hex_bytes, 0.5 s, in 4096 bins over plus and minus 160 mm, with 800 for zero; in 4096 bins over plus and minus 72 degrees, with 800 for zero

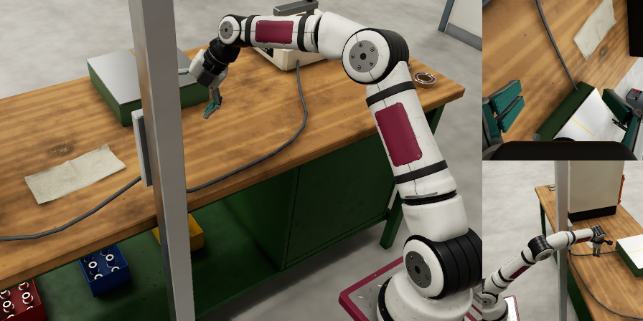R -128 700 1034, -54 84 6, -84 -54 8, 120. Camera 1775, 2 66 75, 100 -3 0

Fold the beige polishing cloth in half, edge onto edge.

done
